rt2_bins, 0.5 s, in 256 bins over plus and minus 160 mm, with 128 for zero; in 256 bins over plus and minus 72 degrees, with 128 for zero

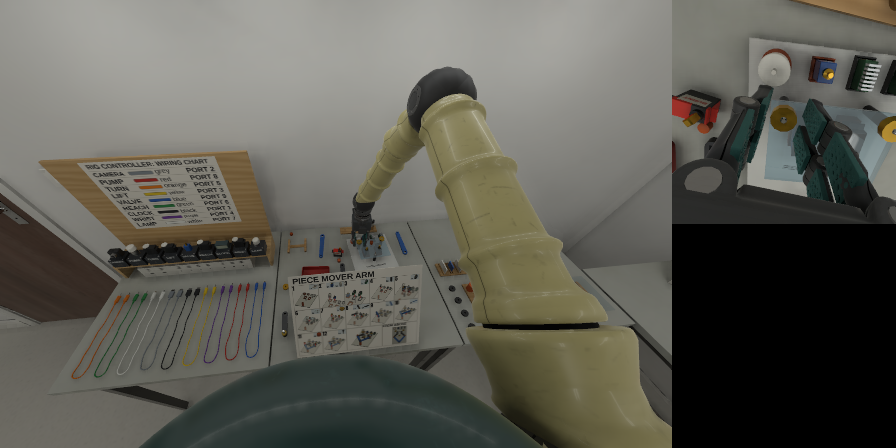R 798 -175 70, 0 0 -100, -9 -100 0, 34. Base. Head -5 45. Camera 131 -8 854, 70 -6 -71, -9 -100 0

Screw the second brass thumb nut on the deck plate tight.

0 128 128 128 128 128 165 184 128 128 128 128 128
